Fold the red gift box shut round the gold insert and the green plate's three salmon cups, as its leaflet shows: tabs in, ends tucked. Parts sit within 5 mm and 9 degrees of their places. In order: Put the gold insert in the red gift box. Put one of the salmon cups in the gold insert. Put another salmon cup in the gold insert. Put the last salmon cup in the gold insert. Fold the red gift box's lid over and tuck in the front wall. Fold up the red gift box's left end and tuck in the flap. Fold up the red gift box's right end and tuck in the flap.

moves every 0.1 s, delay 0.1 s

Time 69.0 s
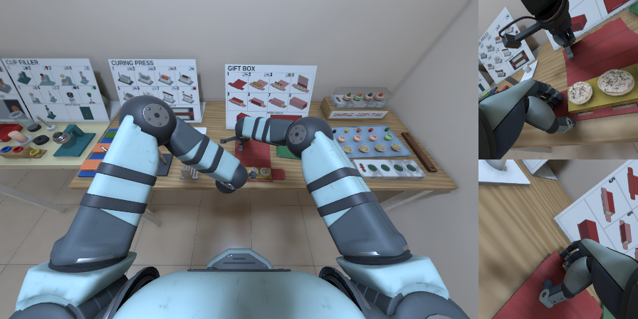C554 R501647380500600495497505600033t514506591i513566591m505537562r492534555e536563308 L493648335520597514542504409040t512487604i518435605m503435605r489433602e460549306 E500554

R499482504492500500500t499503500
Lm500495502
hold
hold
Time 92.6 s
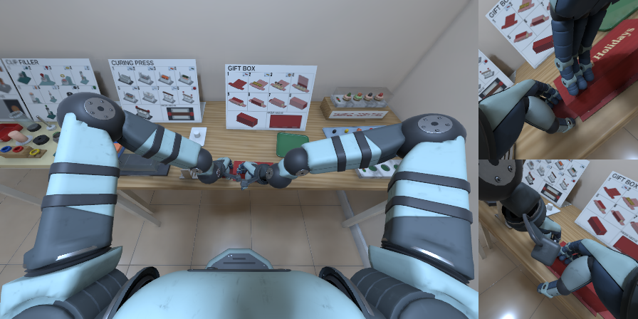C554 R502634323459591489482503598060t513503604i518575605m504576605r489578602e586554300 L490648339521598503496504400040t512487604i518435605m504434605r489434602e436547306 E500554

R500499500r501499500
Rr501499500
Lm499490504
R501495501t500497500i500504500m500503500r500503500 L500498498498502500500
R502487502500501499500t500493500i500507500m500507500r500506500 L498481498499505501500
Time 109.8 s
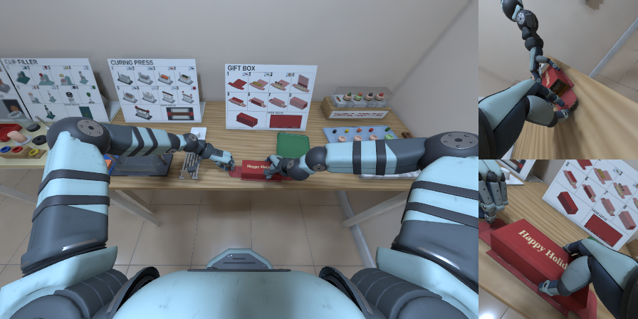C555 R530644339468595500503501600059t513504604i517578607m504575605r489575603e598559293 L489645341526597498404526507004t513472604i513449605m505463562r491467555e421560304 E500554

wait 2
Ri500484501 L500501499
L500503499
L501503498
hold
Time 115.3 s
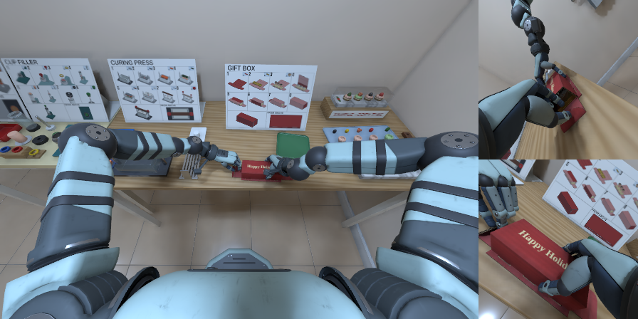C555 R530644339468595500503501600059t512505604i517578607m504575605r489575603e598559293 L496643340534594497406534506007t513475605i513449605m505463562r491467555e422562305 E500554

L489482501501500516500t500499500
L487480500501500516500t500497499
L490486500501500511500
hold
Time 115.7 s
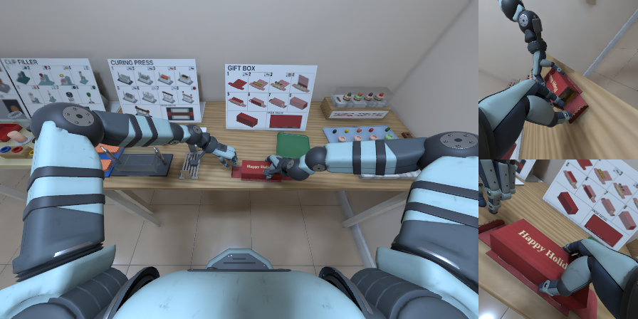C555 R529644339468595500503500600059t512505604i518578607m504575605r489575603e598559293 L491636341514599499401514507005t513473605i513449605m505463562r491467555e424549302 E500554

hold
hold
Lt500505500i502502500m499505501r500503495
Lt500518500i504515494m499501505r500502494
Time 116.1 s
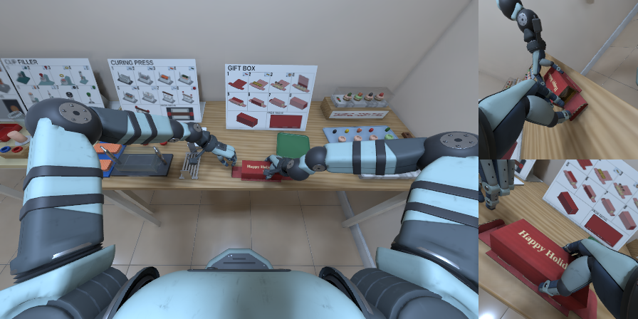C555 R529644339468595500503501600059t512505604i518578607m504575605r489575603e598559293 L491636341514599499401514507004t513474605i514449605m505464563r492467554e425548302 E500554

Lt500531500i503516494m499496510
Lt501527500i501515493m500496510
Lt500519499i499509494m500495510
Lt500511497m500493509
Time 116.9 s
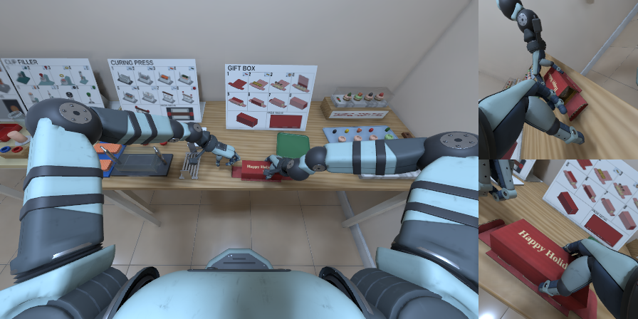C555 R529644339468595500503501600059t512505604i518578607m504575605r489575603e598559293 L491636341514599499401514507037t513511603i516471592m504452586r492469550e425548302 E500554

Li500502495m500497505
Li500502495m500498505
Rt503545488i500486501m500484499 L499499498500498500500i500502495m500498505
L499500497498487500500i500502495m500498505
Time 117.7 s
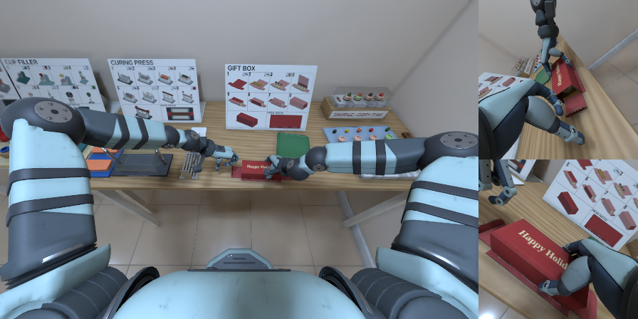C555 R529644339469595500502501600059t512505604i518578607m504575606r489575603e598559293 L490637339515599498407513464038t513511603i516475579m504445598r492469550e419546299 E500554

L498500494495468500500i500500495m499497504
L498500494495468500500i500500495m500497504e499495497
L498500494495468500500i500500495m500496504e504495499
L498501494495468500500i500499495e511493502
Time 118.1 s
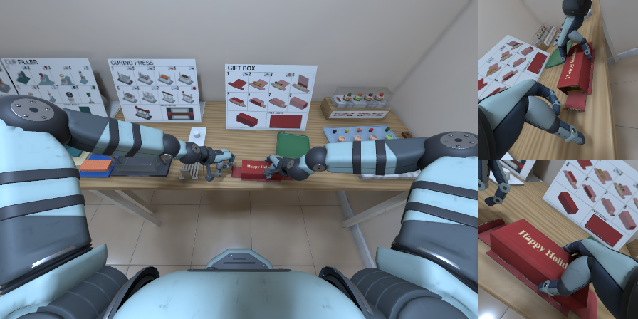C555 R530644339469595500502501600059t512505604i518578607m504575606r489575603e598559293 L489637337516599498434509425040t513511603i516475572m504440604r492469550e418543297 E500554

L498502494495468500500i500499495e520490504
L498503494495467500500i500499496e528493507
L499504495495468500500i500498496
L500508496496474500500i500498496
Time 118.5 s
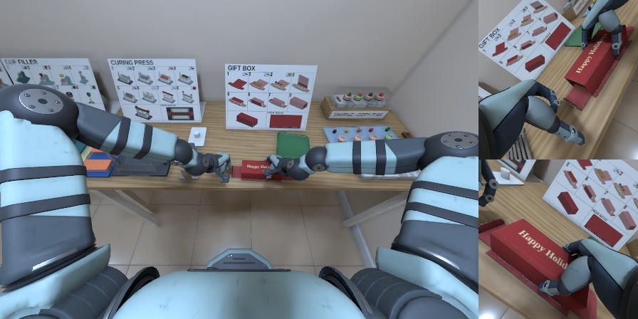C555 R529644339468595500502501600059t512505604i518578607m504575606r489575603e598559293 L488638335517598498475503403042t513511603i516474566m503438605r492469550e428540300 E500554

L502512497497481500500i500498496
L502514497499490500500i500498496
L502514498i500498496
L500509498i500498496
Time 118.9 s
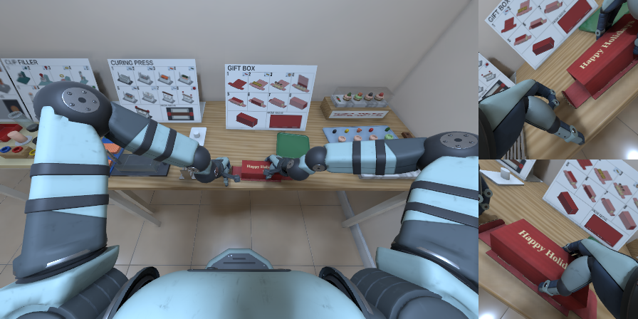C555 R529644339468595500502501600059t512505604i518578607m504575606r489575603e598559293 L489644334518598499493500400043t513511603i516471561m503438605r492469550e436542303 E500554

Li501498496
Li501497497
Li501497497
L500500500i500497497
L503505499500499500500i500497497
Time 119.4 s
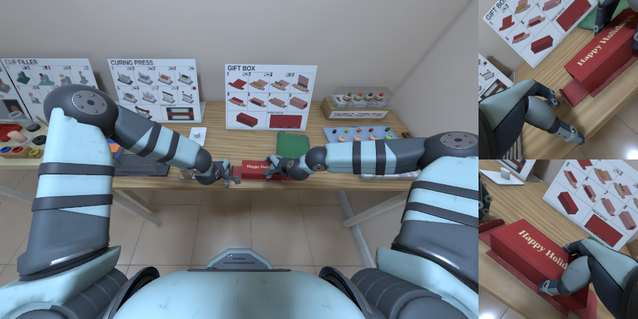C555 R529644339468595500502501600059t512505604i518578607m504575606r489575603e598559293 L489645334517598499493500400045t513511603i517467556m503438605r492469550e437543303 E500554

L505510498
L506508497500499500500
L506504498
L507501499
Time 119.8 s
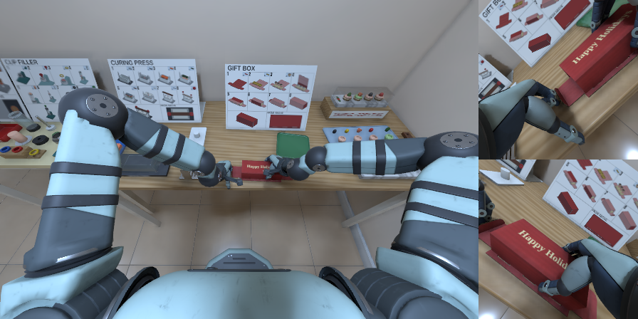C555 R529644339468595500502501600059t512505604i518578607m504575606r489575603e598559293 L491648333517598499494500400047t513511603i517465553m503438605r492469550e440545304 E500554

L507500499
L505497498m500499501
L504494498m500498501
L504491499m501498501
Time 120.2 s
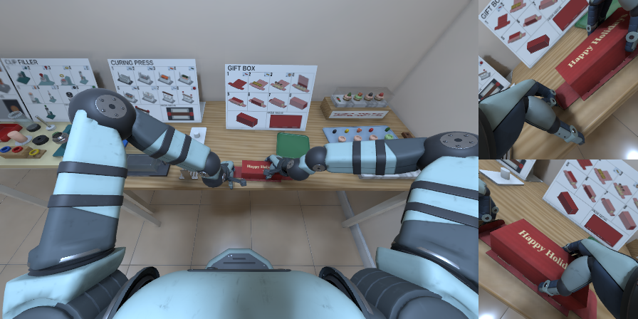C555 R529644339469595500502501600059t512505604i518578607m504575606r489575603e598559293 L493648333517599499494500400047t513511603i517464553m503438606r492469550e443545304 E500554

L505490499m501499500
L504493499m502500499
hold
Lm503501498
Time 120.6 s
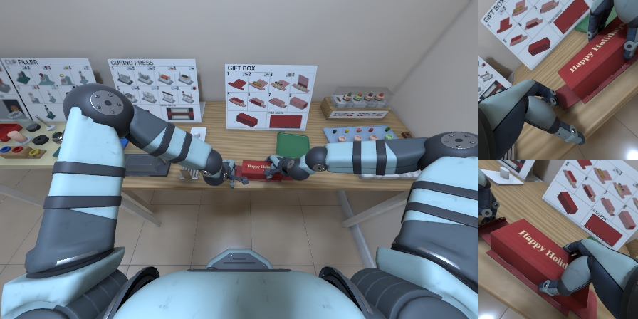C555 R530644339469595500503501600059t512505604i517578607m503575606r489575603e598559293 L494645333517599499494500400047t513511603i517464553m503437605r492469550e443543304 E500554

Lm502502499
Lm502503500
Lm501503501
L503498498m500503502
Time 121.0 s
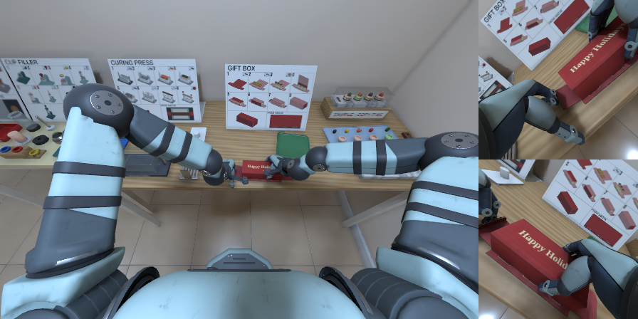C555 R530644339469595500503501600059t512505604i517578607m503575606r489575603e598559293 L494645333517599499494500400047t513511603i517464553m504438604r492469550e443543304 E500554

L505495498m499503502
Rt504545487m501483497r499494500 L507493498m499502501
L509493498m499500500
L508495498m501499498
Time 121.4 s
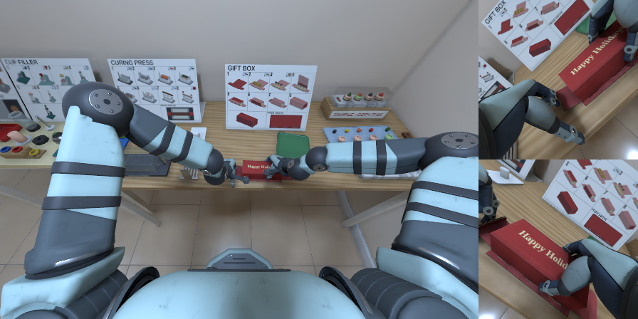C555 R530644339469595500503501600059t512505604i517578607m503575606r489575603e599559293 L495643333517599499495500400046t513511603i517464553m502439607r492469550e444542303 E500554

L501498498m503497497
L493502499m505496497
L487507500m505496498
L485509500m504498500
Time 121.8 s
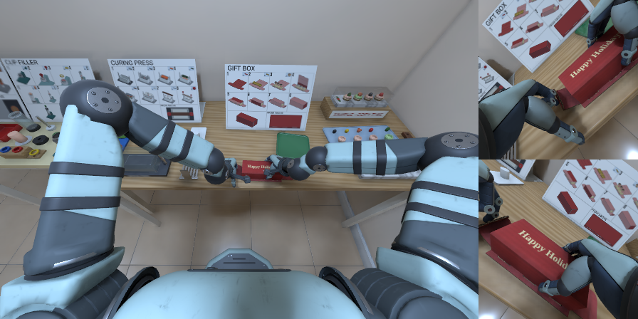C555 R530644339468595500502501600059t512505604i518578607m504575606r488575603e598559293 L494643333517599499494500400048t513511603i517464553m505436603r492469550e442542303 E500554

L490511499m501500502
L496511499m497502502
L499507499m496503501
hold
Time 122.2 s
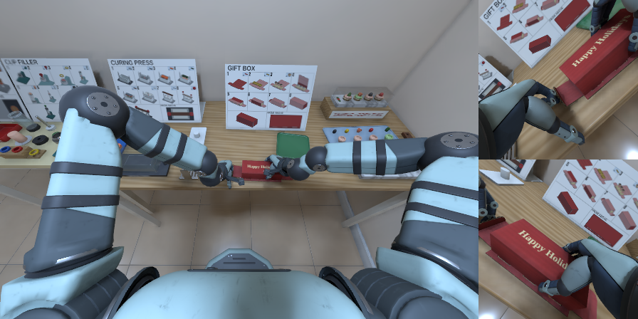C555 R530644339469595500502501600059t512505604i518578607m504575606r488575603e598559293 L491648333517598499494500400048t513511603i517464553m505436605r492469550e441545304 E500554

hold
L505500499
L510500498
L509496498
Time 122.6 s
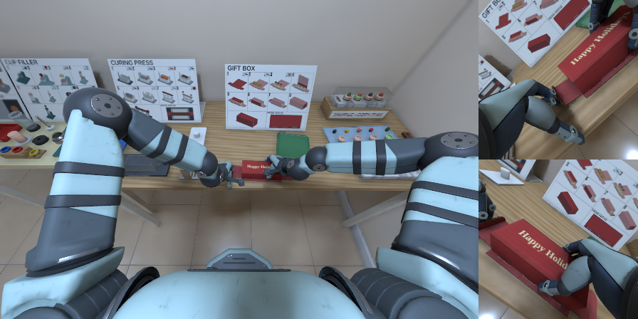C555 R530644339469595500502501600059t512505604i518578607m504575606r488575603e598559293 L493648333517598499494500400047t513511603i517464553m504438605r492469550e443545305 E500554

L506492498
L506491498m500500501
L506492498m501501501
L507492498m502501501
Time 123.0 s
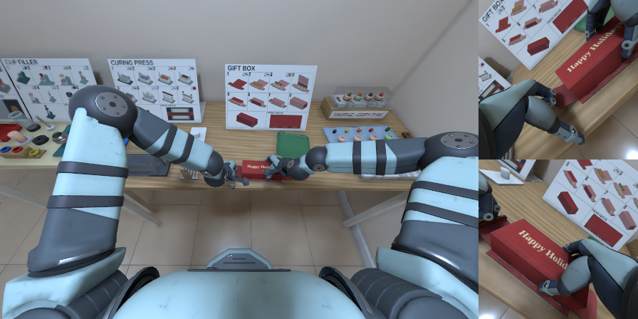C555 R530644339469595500502501600059t512505604i518578607m504575606r488575603e598559293 L495645333517599499494500400047t513511603i517464553m503437605r492469550e445543304 E500554

Ri499486501m500484498r501494500 L508493498
L508495498m503502500
L507497498e502502501
L505501498m502502499
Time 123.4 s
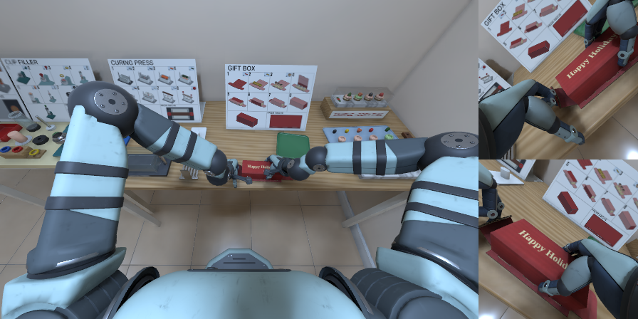C555 R530644339469595500502501600059t512505604i517578607m503575606r489575603e598559293 L498643333517599500494501400047t513511603i517464553m504438606r492469550e446542303 E500554

L503506499m500501498
L503509499m499500498
L502509499m497499499
L501508499m497497501
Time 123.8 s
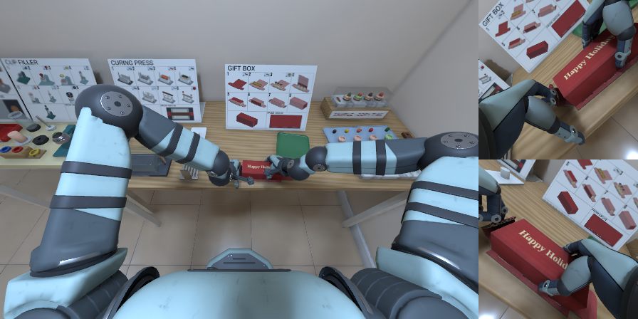C555 R530645339469595500502501600059t512505604i517578607m503575606r489575603e598559293 L499645333517598499494500400046t513511603i517464553m504439604r492469550e447544304 E500554

L501506499m497496502
L501504499i500501501m499497503
Lm502498503
Lm505502502
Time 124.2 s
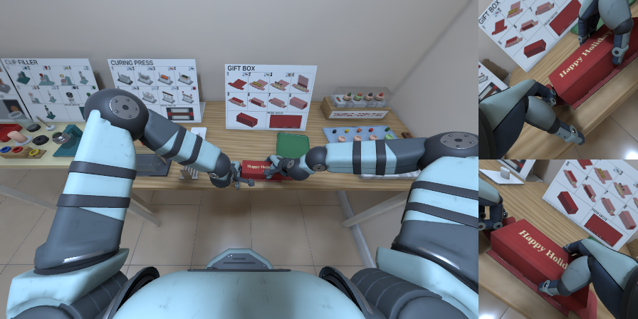C555 R530645339469595500502501600059t512505604i517578607m503575606r489575603e598559293 L499648333518598499494500400048t513511603i517465554m501435606r492469550e448546305 E500554

Lm505505499
Li500499500m505509497
Li500498499m504507496
L500501498i500498499m502506496
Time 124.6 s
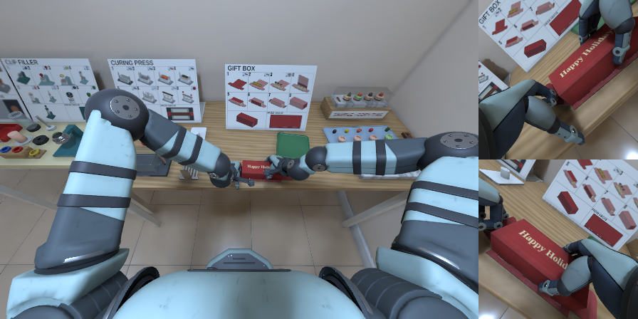C555 R530645339469595500502501600059t512505604i517578607m503575606r489575603e598559293 L499647333518598500494501400046t513511603i517465554m506439606r492469550e448546305 E500554

Li500498499m499503497
Li500499500m496500499
Li501501501m495497502
Li501503502m495494503
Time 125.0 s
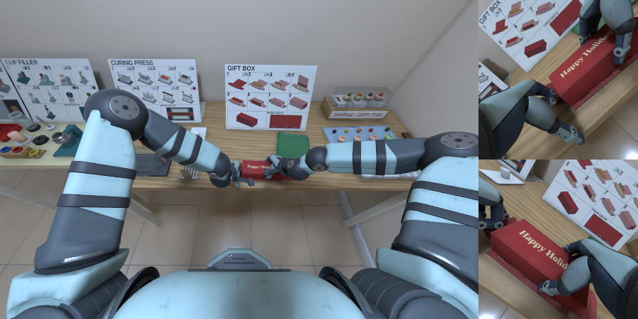C555 R530645339469595500502501600059t512505604i517578607m503575606r489575603e598559293 L499647333518598500494501400046t513511603i517463553m504441603r492469550e448546305 E500554

Li501504502m495494503
Li500503502m499494503
Li499501500m503496502
Li498498498m506500501
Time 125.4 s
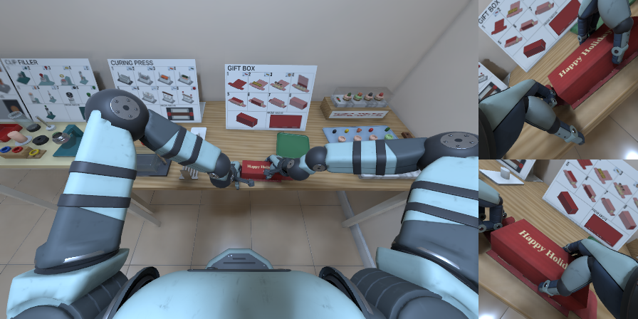C555 R530644339469595500502501600059t512505604i517578607m503575606r489575603e598559293 L499648333518598499494500400047t513511603i518467555m499435607r492469550e448546305 E500554

Li498496497m506504499
Li498496498m505508497
Li500496498m504508496
Li501498500m502507496
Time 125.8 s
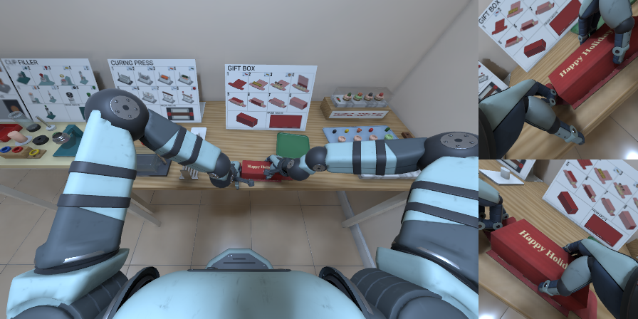C555 R530645339469595500502501600059t512505604i517578607m503575606r489575603e598559293 L499648333517598500494501400047t513511603i515463552m505438605r492469550e448546305 E500554

Li503500501m500505497
Li503503504m498503500
Lm496499502
Li502503503m495497503
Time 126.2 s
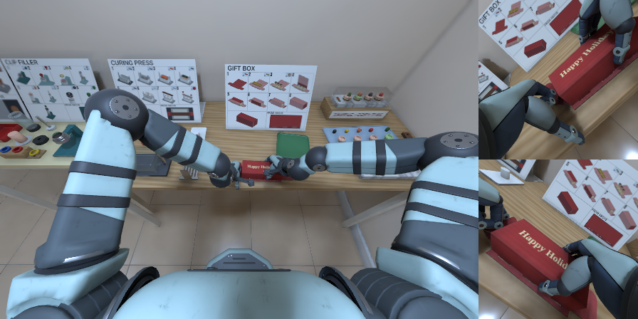C555 R530645339469595500502501600059t512505604i517578607m503575606r489575603e598559293 L499647333518598500494501400045t513511603i518464554m504442603r492469550e448546305 E500554

L501501498i500503502m495495503
L503501499i498503500m497493503
L505500499i497501497m502493502
L506500499i497498495m505496500
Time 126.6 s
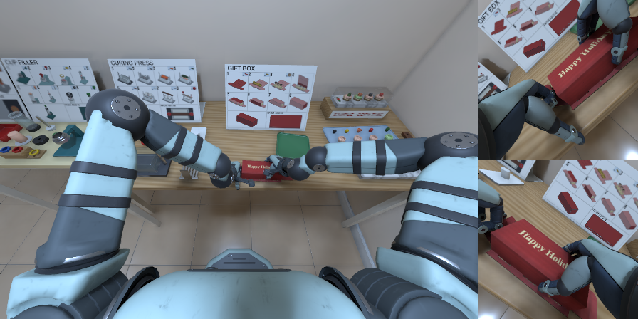C555 R530645339469595500502501600059t512505604i517578607m503575606r489575603e598559293 L500648333517598499494500400046t513511603i519467556m499437606r492469550e449546305 E500554

L506498499500500501500i497497496m506499498
L504493499500500503500i498496498m506503497
L505489499500501505500i500495500m505506497
L507486499500501507500i502496502m503508497
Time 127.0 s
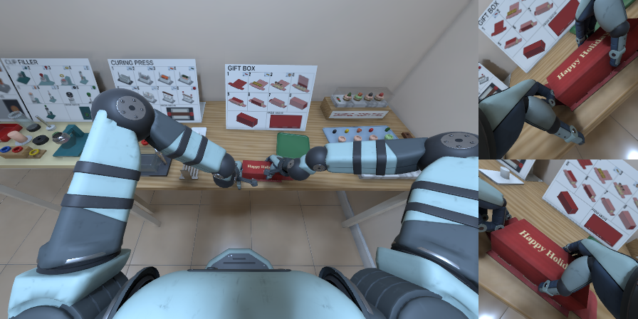C555 R530644339469595500503501600059t512505604i516578607m503575606r489575603e599559293 L501646333514599499495500400048t513511603i515464551m505436605r492469550e452544304 E500554

L509487499500501508500i503498505m500508498
L510492499501501509500i503501507m497505500
L510495499501501508500i502503502m496500503
L509496498i500503499m495496503
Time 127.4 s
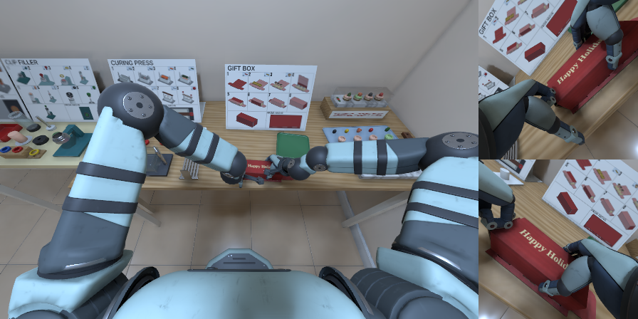C555 R530644339468595500502501600059t512505604i516578607m503575606r489575603e599559293 L503643333502600499495499400046t513511603i519462556m503443604r492469550e461542302 E500554

L507497499501501501500i499502497m496492503
L505498499m501491502
Lm505492500
Lm506497498
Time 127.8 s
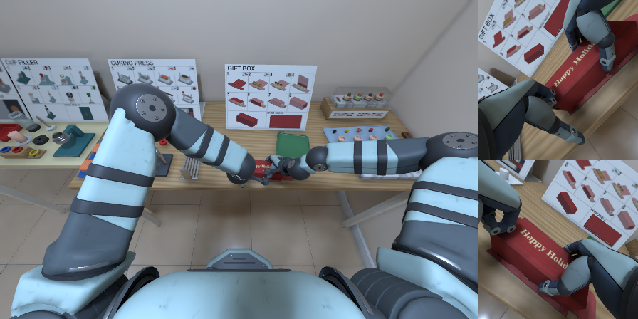C555 R530644339468595501503500600059t512505604i516578606m503575606r489575603e598559293 L504643333500600499495499400049t513511603i518465554m498434607r492469550e463542301 E500554

Lm506501497
Lm506506497
Rt502544487i502485501 Lm505511496
L504498499m504513497
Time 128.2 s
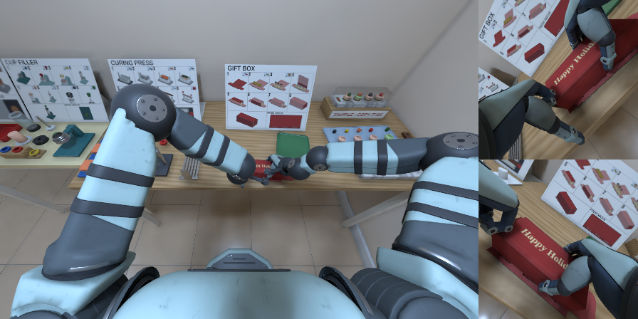C555 R530644339468595501503500600059t512505604i516578606m503575606r489575603e599559293 L504643333500600500496499400048t513511603i518465554m502435604r492469550e463542301 E500554

L504501498m504511498
L505504498m503507499
L505506498
L506504498
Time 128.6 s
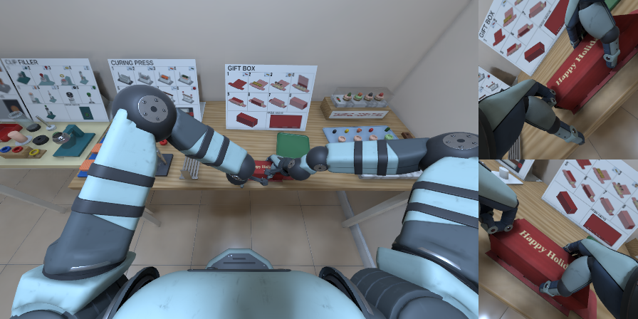C555 R530644339469595500503501600059t510505604i517577607m503576606r489576603e599559293 L503644333500600500496500400043t513511603i518465554m504445602r492469550e463543302 E500554

L508501497
L510501497i499500499
Rt506544488m500483497r501493501 L512501497
L511501497i498500499
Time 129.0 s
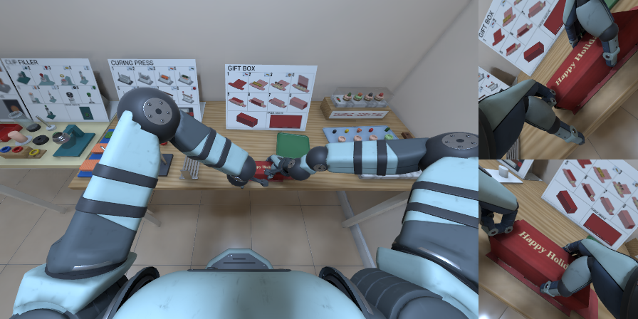C555 R531645339469595500503501600059t509505604i517577606m503576606r488576603e599559293 L504645333499600501496500400042t513511603i518465553m504447602r492469550e464544302 E500554

L510501497
Rt508545488r501495500
Li501500501
Li503500502
Li503499503m501501500
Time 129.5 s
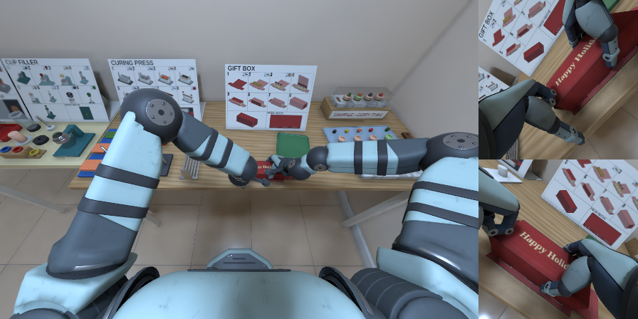C555 R531645339469595500503501600059t509505604i516577606m502576606r488576603e599559293 L505645333500600501496501400042t513511603i516465553m504447602r492469550e465544302 E500554

Li503499503
Rt509544487r500495500 L506501497
L502502497i500499500
L498502498i497499498
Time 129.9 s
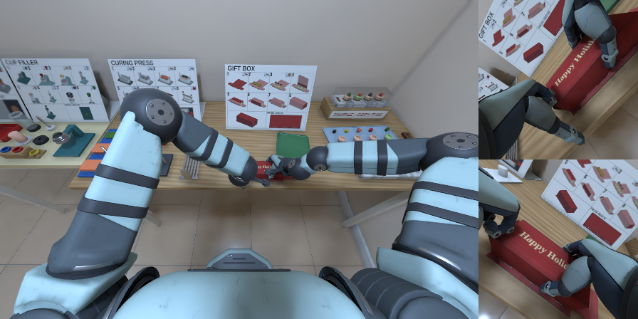C555 R531645339469595500503501600059t509505604i516577606m502576606r488576603e599559293 L505645333500600501496501400043t513511603i520464555m503446602r492469550e464544302 E500554

L496502498i497500497m502501500
Rt509544487 L496503497i497501496
L498503497i497502497m501500500
hold
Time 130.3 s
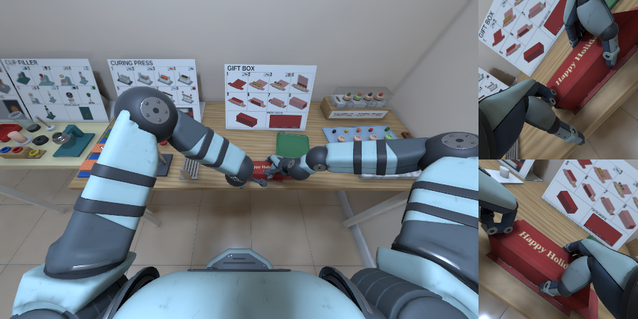C555 R530645339469595500502501600059t510505604i517577606m502576606r488576603e598559293 L503645333500600501495501400042t513511603i516464552m504447602r492469550e462543302 E500554

Li500502500
Li503501502
Rt505526497i500492501m501490499r500497500 Li503499504
Rt500502500i500499500m500499500r500499500 Li503497505
Rt500499500i500501500m500501500r500501500 L500502498i503496505
